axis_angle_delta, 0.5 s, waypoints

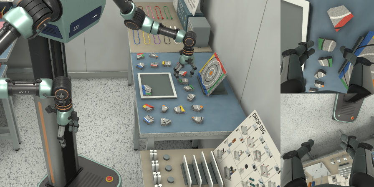R 236 -320 164, 0 2 -100, -19 98 2, 70, tips 0 -44 146, 12 43 147, -12 43 147. L 426 508 45, -2 -1 -100, 71 71 -2, 67, tips 0 43 146, 12 -42 146, -12 -42 147. Base. Camera 915 -1096 1111, -35 73 -59, 89 45 4

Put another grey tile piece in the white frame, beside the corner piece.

right position: 0.0 0.0 0.0; gripper: 7.1; thumb: 0.0 0.0 0.0; index: 0.0 0.0 0.0; middle: 0.0 0.0 0.0
left position: -0.1 0.1 -2.3; rotation: -0.17 -0.76 -0.62 0.8; gripper: 6.8; thumb: 0.0 0.0 0.0; index: 0.0 0.0 0.0; middle: 0.0 0.0 0.0
base: 0.0 0.0 0.0
